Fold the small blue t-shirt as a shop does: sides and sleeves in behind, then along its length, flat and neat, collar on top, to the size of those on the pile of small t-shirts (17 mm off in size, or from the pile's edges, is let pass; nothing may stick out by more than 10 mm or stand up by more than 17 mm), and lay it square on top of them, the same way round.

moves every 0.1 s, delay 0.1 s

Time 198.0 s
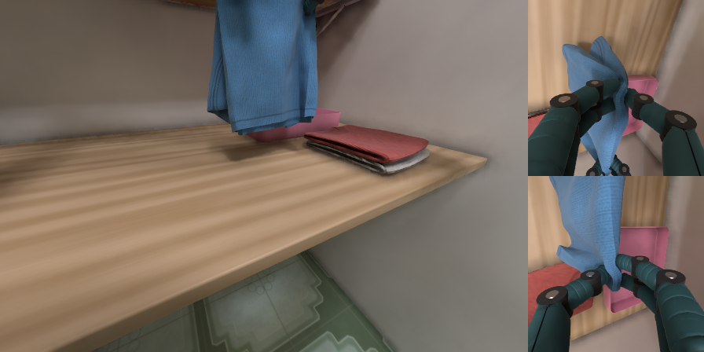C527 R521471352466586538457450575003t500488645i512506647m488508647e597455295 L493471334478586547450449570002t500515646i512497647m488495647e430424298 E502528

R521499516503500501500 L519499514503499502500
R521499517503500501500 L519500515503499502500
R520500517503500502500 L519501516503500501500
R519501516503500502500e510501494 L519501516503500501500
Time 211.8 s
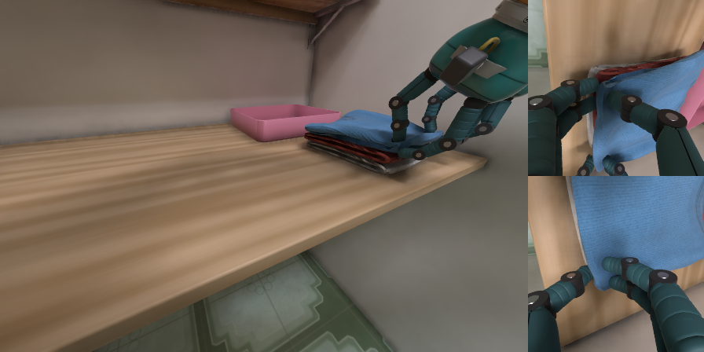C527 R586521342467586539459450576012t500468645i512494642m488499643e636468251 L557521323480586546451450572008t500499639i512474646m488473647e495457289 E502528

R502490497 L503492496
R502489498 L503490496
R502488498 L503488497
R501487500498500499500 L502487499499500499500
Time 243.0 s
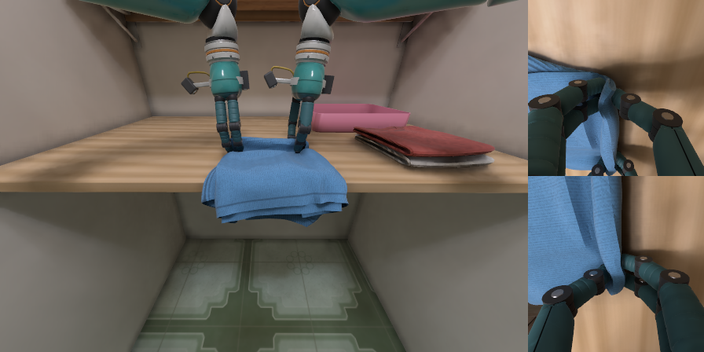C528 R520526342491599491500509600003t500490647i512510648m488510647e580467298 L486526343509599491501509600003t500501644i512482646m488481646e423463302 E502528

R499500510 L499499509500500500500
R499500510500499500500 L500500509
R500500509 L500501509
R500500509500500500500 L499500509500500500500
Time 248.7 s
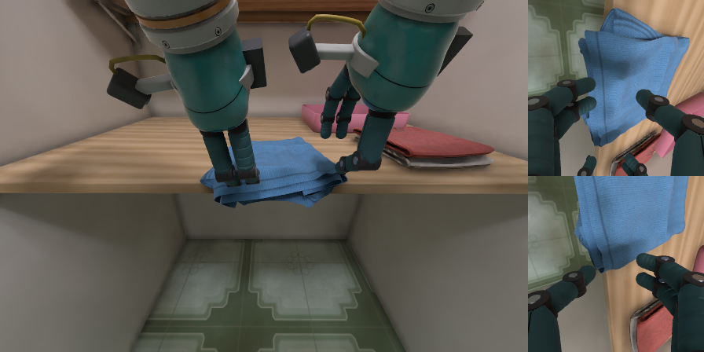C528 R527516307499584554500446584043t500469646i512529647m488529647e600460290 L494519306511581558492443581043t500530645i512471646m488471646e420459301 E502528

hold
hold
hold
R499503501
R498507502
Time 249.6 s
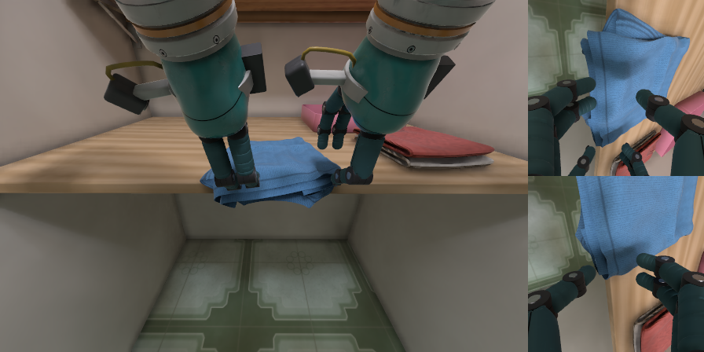C528 R527522308500584554500446584043t500469646i512529647m488529647e600464290 L494519306512580559492442581043t500530645i512471646m488471646e420460301 E502528

R500514501e500506500
R500512501
R500510501
R500508501
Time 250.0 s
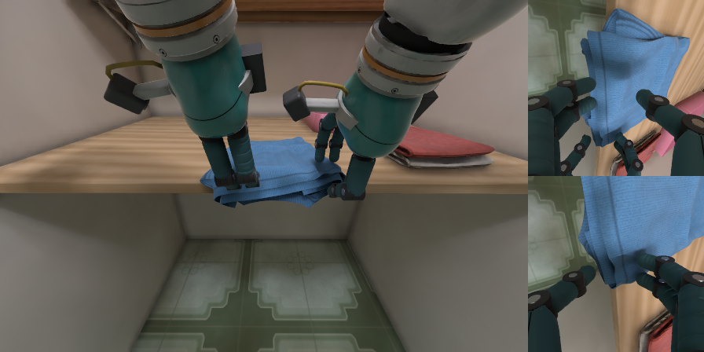C528 R527527309500584554500446584043t500469646i512529647m488529647e599466290 L494519306512580559492442581043t500530645i512471646m488471646e420460301 E502528

hold
R500501500
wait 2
R500501502t500505500i500495500m500495500
R500501503
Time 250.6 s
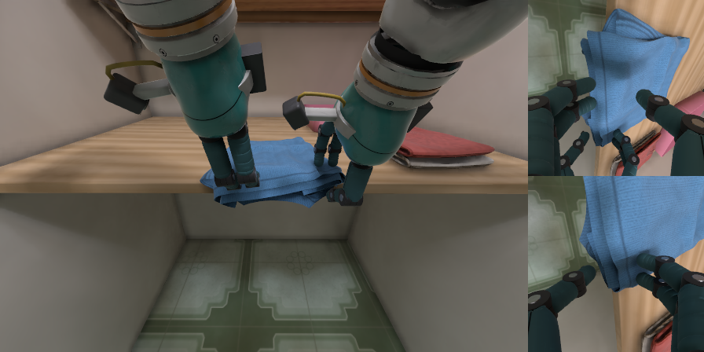C528 R527528309500584554500446584043t500469646i512529647m488529647e599468290 L494519306512580559492442581043t500530645i512471646m488471646e420460301 E502528

R501500504t500505500i500495500m500495500
R501499503t500505500i500495500m500495500
R500499502t500505500i500495500m500495500
Rt500505500i500495500m500495500
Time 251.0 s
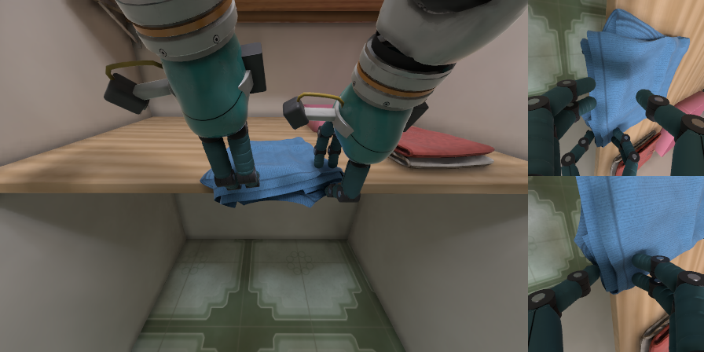C528 R527528310500584554500446584032t500475645i512524647m488524647e600467290 L494519306512580559492442581043t500530645i512471646m488471646e420460301 E502528

Rt500505500i500495500m500495500
Rt500505500i500495500m500495500
Rt500505500i500495500m500495500
Rt500505500i500495500m500495500
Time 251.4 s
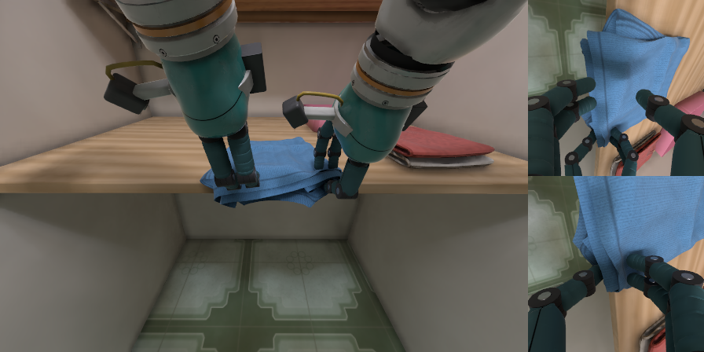C528 R527528310500584554500446584020t500481645i512518647m488519647e600467290 L494519306512580559492442581043t500530645i512471646m488471646e420460301 E502528

Rt500505500i500495500m500495500
Rt500505500i500494500m500495500
Rt500505500i500494500m500495500
Rt500505500i500494500m500494500
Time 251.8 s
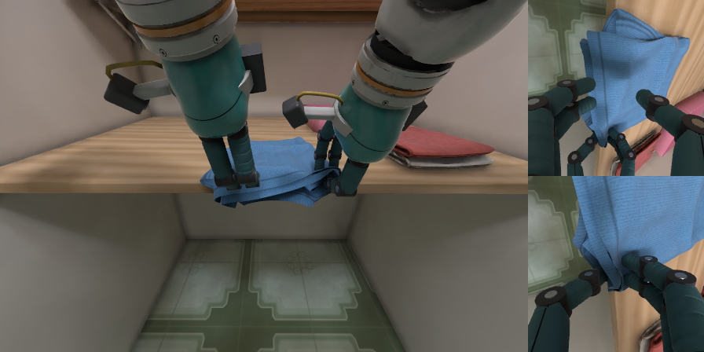C528 R527528310500584554500446584008t500487646i512512647m488513647e600467290 L494519306512580559492442581043t500530645i512471646m488471646e420460301 E502528

Rt500505500i500494500m500494500
Rt500506499i500493499m500493499
Rt500505499i500492499m500492499
Rt500502499i500491498m500492499
R500497500i500496498m500491499
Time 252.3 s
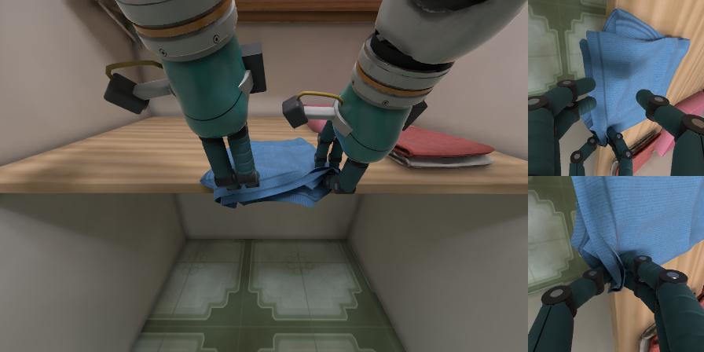C528 R527528310500584554500446584004t500488647i512509649m488509649e600467290 L494519306512580559492442581043t500530645i512471646m488471646e420460301 E502528

R500494500t500506497i500493497m500494497
R500491501t500510496i500492496m500493496
R499488502t500513495i500489496m500491495
R499486503t500514494i500488495
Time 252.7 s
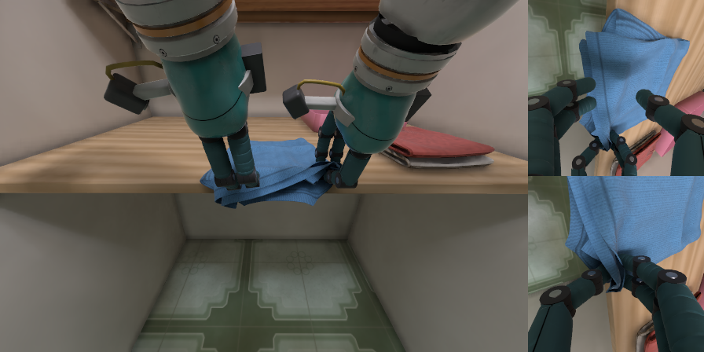C528 R527525311499584554500446584003t500488647i512508648m488507648e600466290 L494519306512580559492442581043t500530645i512471646m488471646e420460301 E502528

R499486503499500500500t500513495
R498486504498500500500
R498486505498500500500e499486501
R498486506498500500500
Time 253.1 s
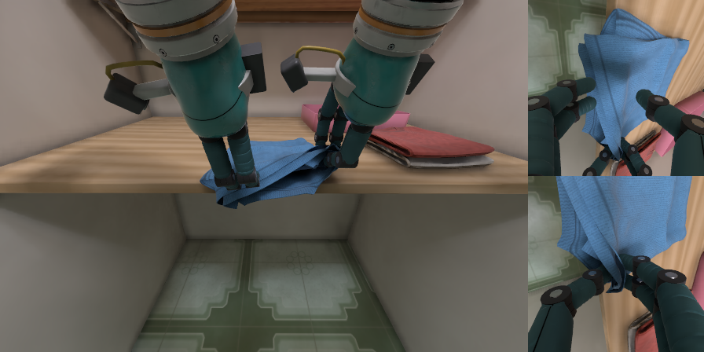C528 R526519312499585553500447585002t500489647i512508648m488508648e600462290 L494519306512580559492442581043t500530645i512471646m488471646e420460301 E502528

R497487506498500500500
R497489505
R498491504499500500500
R499494503
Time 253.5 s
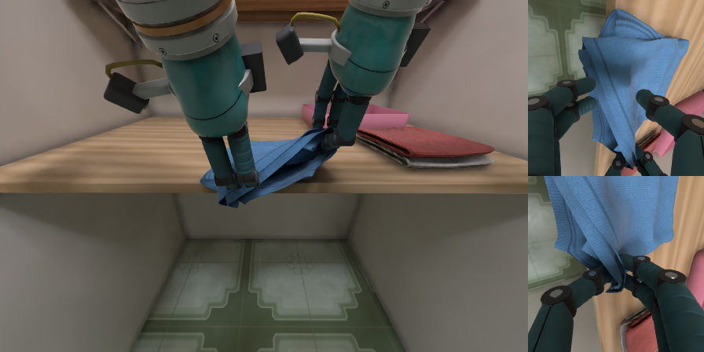C528 R525514314499586551500449586002t500489647i512508648m488507648e599457291 L494519306512580559492442581043t500530645i512471646m488471646e420460301 E502528

R500498501
hold
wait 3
R500504499501500500500
R500507497502500500500
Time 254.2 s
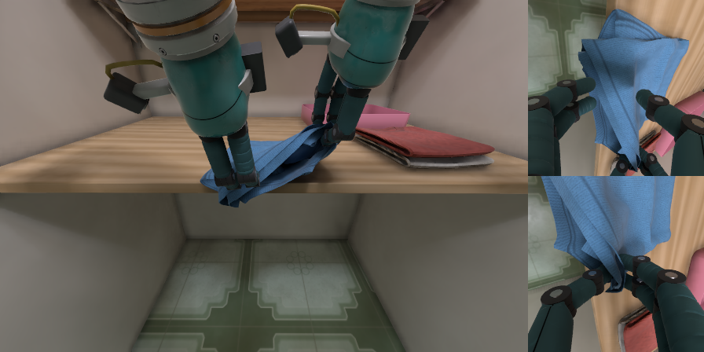C528 R525513315500586550500450586002t500489647i512508648m488507648e599456291 L494519306512580559492442581043t500530645i512471646m488471646e420460301 E502528

R501510496503500500500
R502512495503500500500
R501513495503500500500
R501512496503500500500
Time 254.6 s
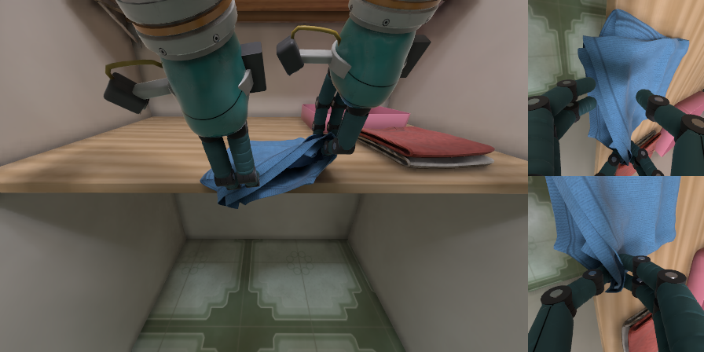C528 R525517313500584554500446584002t500489647i512508648m488508648e599460291 L494519306512580559492442581043t500530645i512471646m488471646e420460301 E502528

R501509496503500500500
R500508496502500500500
R500504498
R500502499501500500500
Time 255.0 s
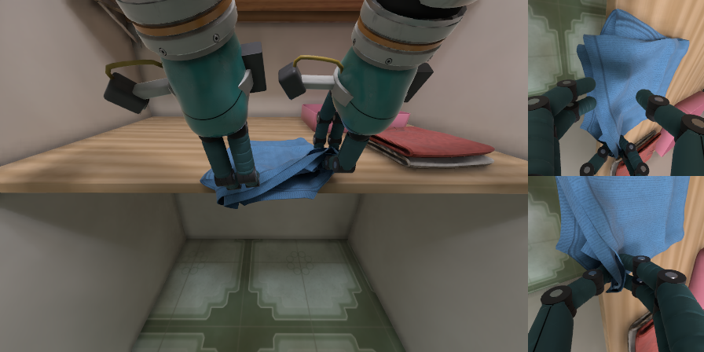C528 R525521311500582557500443582002t500489647i512508648m488508648e599464291 L494519306512580559492442581043t500530645i512471646m488471646e420460301 E502528

hold
R500500500
hold
hold
hold
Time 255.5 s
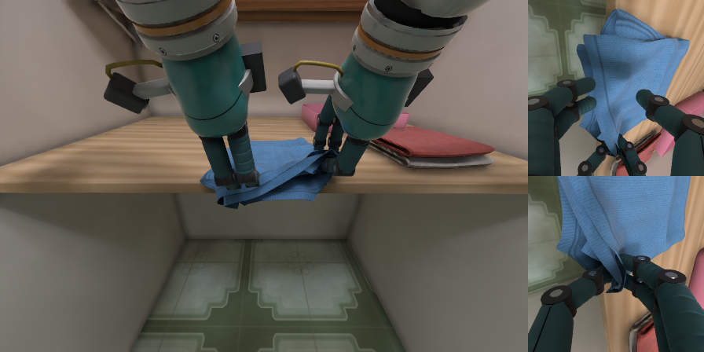C528 R525522311500582558501442582002t500489647i512508648m488508648e599464291 L494519306512580559492442581043t500530645i512471646m488471646e420460301 E502528

R500500501
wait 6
Rt500511495i500490495m500492496
Rt500504497i500497497m500498497
Rt500497498i500504498m500505498
Rt500494500i500507499m500507499
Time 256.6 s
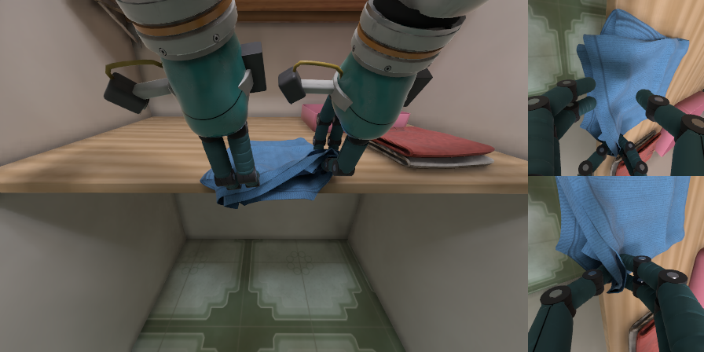C528 R526522312500582558501442582003t500489646i512509648m488509647e599464291 L494519306512580559492442581043t500530645i512471646m488471646e420460301 E502528

Rt500494500i500507499m500507500
hold
Rt500499500i500502500m500502500
hold
Ri500499500
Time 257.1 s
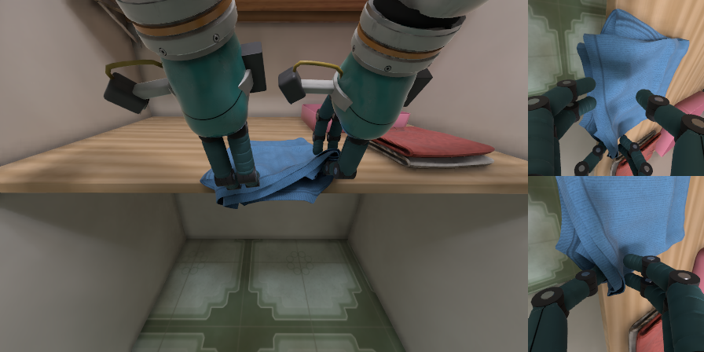C528 R526522312500582558501442582015t500483646i512516647m488516647e599464291 L494519306512580559492442581043t500530645i512471646m488471646e420460301 E502528

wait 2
R500497500
R500495500
R500493500501500500500
R500492500e500491501
R500492501
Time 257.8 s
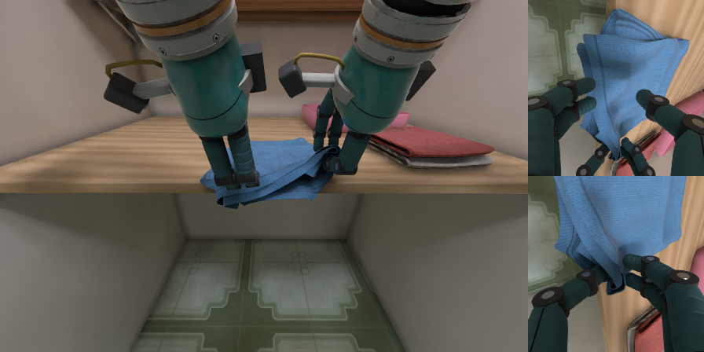C528 R526519312500581558501442581015t500483646i512515646m488516647e599462291 L494519306512580559492442581043t500530645i512471646m488471646e420460301 E502528

R501494501501500500500
R501496501
hold
hold
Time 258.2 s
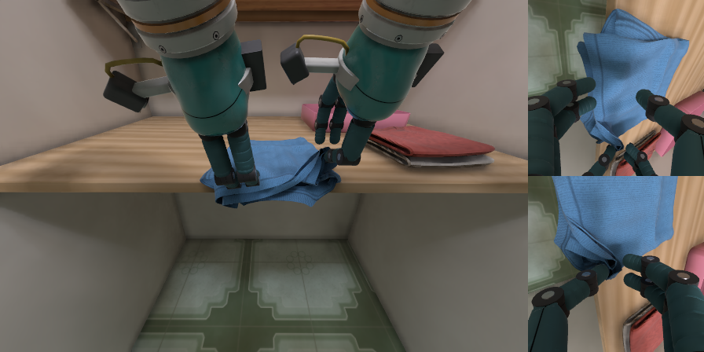C528 R526517312499581559500441581015t500483646i512515646m488516647e599460291 L494519306512580559492442581043t500530645i512471646m488471646e420459301 E502528

hold
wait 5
R500502501498500500500t500496500i500505500m500504500
R500504501496500500500
R500506500494500500500t500496500i500504500
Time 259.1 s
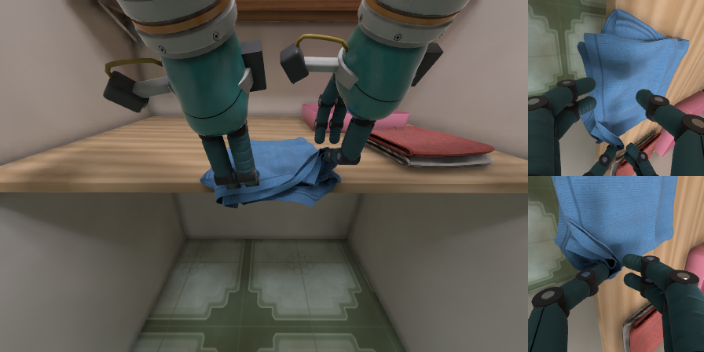C528 R526517312499581558501442581016t500483646i512516646m488516647e599460291 L494519306512580559492442581043t500530645i512471646m488471646e420459301 E502528

R499508500494500500500
R500509501495500500500
R501509502495500500500
R501507503496500500500
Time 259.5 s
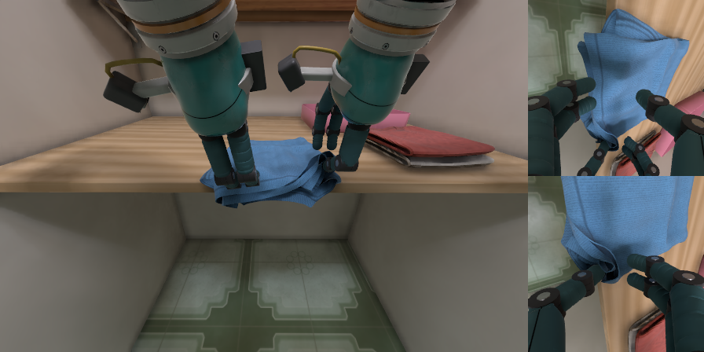C528 R526520312500586551500449586024t500479646i512520647m488519647e599461291 L494519306512580559492442581043t500530645i512471646m488471646e420459301 E502528

R501506502497500500500
hold
hold
hold
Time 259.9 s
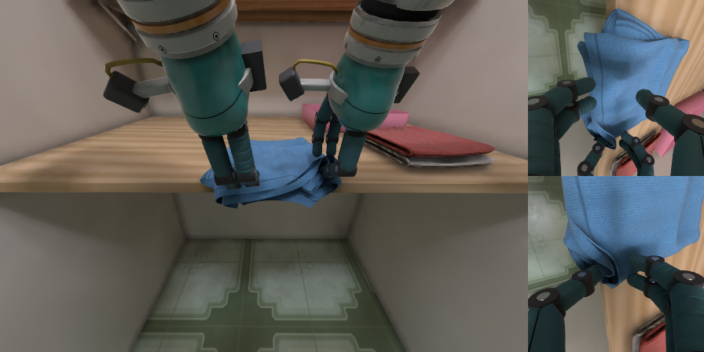C528 R526523313500588547501453588024t500479646i512520647m488520647e600462290 L494519306512580559492442581043t500530645i512471646m488471646e420459301 E502528

hold
hold
R500500502499500500500t500505500i500495500m500495500
R500501504498500500500
R500502504497500500500t500505500i500495500m500495500
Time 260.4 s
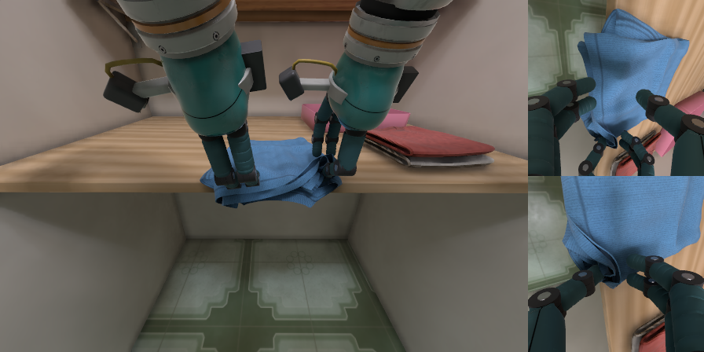C528 R526523313500589546501454589020t500481646i512518647m488518647e600462290 L494519306512580559492442581043t500530645i512471646m488471646e420459301 E502528

R500502503t500505500i500495500m500495500
R500501502499500500500t500505500i500495500m500495500
R500500501t500505500i500495500m500495500
Rt500505500i500495500m500495500
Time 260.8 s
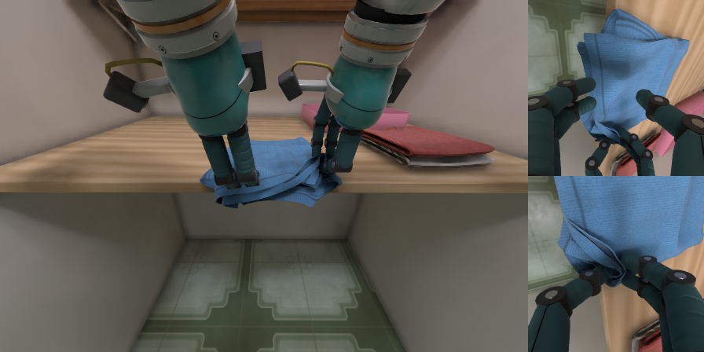C528 R526524315500590544501456590008t500487646i512512647m488512647e600462290 L494519306512580559492442581043t500530645i512471646m488471646e420459301 E502528

Rt500505500i500495500m500494500
Rt500506500i500495500m500494500
Rt500506500i500495500m500494500
Rt500507499i500494499m500493499
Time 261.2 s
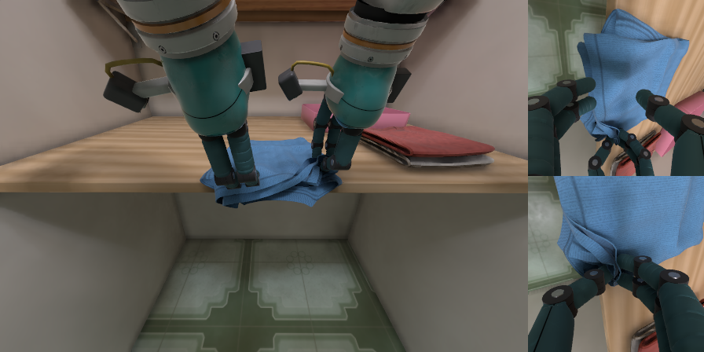C528 R526524315500590544501456590000t500491647i512509647m488507648e600462290 L494519306512580559492442581043t500530645i512471646m488471646e420459301 E502528

Rt500502499i500492499m500493499
Rt500505498i500496498m500496498
R500499500t500509496i500493497m500493497
R500496501t500513495i500492496m500492496
R499492501t500515494i500490496m500490496
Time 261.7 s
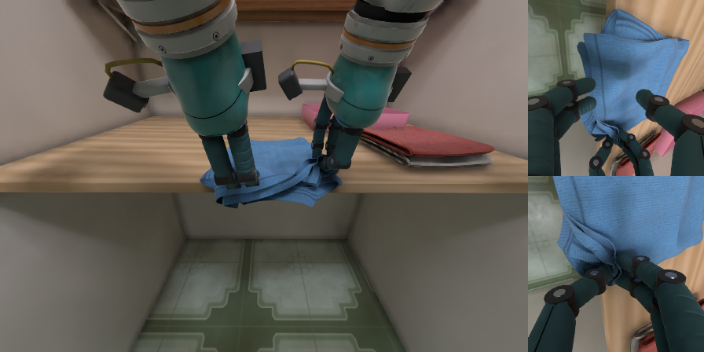C528 R526523315500590544501456590000t500492647i512507648m488505648e600462290 L494519306512580559492442581043t500530645i512471646m488471646e420459301 E502528

R499488502
R498486503
R498485503499500500500t500512494
R498484503497500500500
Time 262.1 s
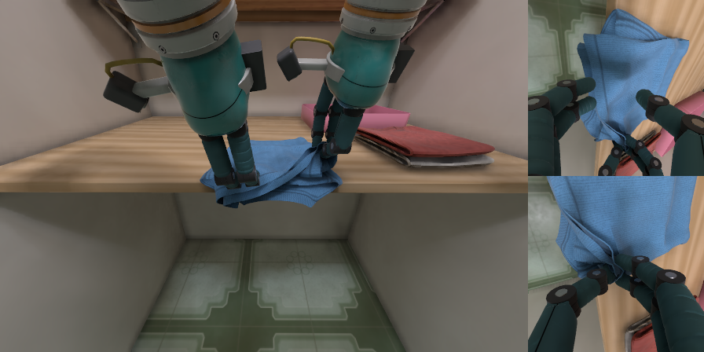C528 R525517316500590544501456590000t500493647i512507648m488505648e600458290 L494519306512580559492442581043t500530645i512471646m488471646e420459301 E502528

R497483505496500500500e498486501
R496483506497500500500e497486501
R495483506497500500500
R495484506497500500500
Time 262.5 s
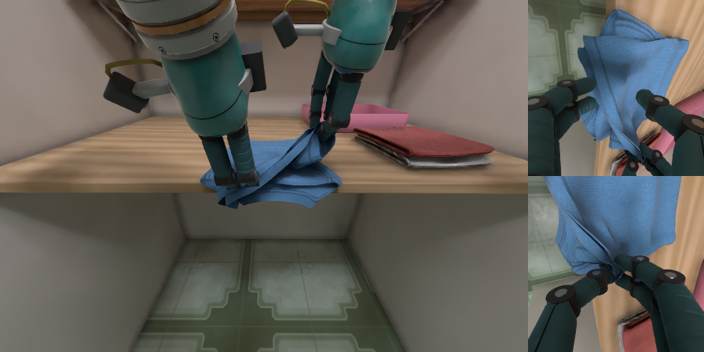C528 R524510318500592539501461592000t500493647i512507648m488505648e598453291 L494519306512580559492442581043t500530645i512471646m488471646e420459301 E502528

R495487507497500500500
R494488507497500500500
R494489507
R495491506499500500500
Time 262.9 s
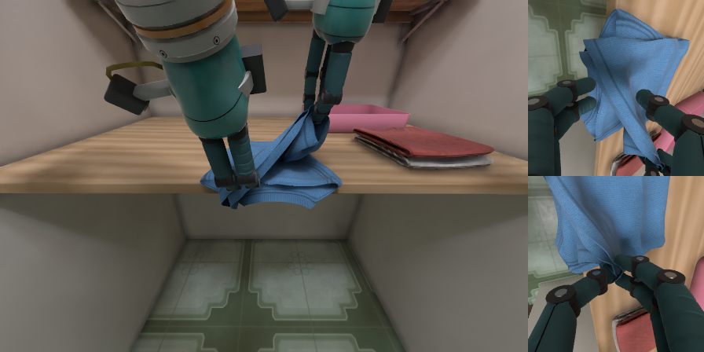C528 R521505320500594535501465594000t500493647i512507648m488505648e596451292 L494519306512580559492442581043t500530645i512471646m488471646e420460301 E502528

R497495503499500500500
hold
hold
hold
L501499502500500497500
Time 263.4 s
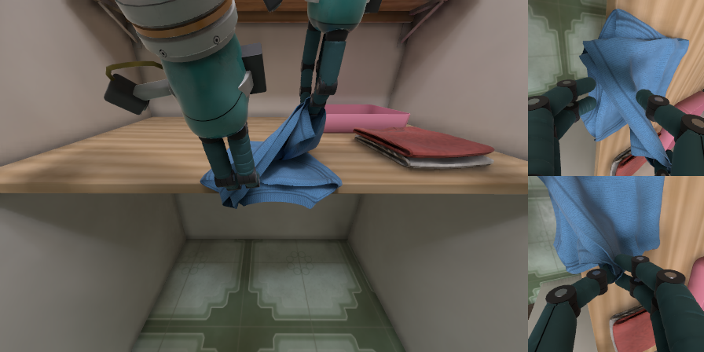C528 R520503322500594534501466594000t500493647i512507648m488505648e595450292 L494519306512580559492442581043t500530645i512471646m488471646e420460301 E502528

L503498503500500494500
L504499503500500492500
L505499504500500490500
L505499505500500488500
